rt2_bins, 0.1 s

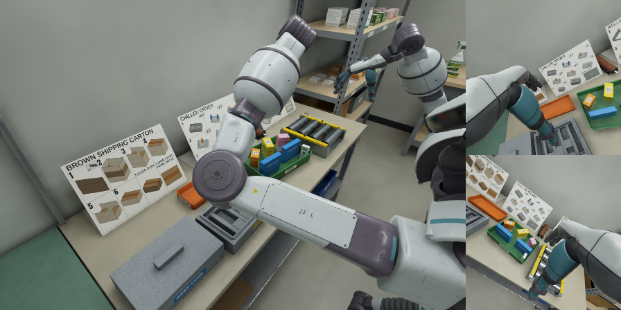R 458 -467 1266, 0 1 -100, 100 0 0, 119, tips 21 -13 152, 30 130 154, 6 130 155. L 689 -76 1312, 0 0 -100, -100 0 0, 119, tips 21 14 152, 30 -130 154, 6 -130 154. Base. Camera 271 635 1671, 48 -65 -59, -80 -60 1

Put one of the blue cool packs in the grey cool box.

0 131 129 127 128 128 128 0 128 128 128 128 128 128 128 128 128 128 128 128 128 128 128 0 128 128 128 128 128 128 128 128 128 128 128 128
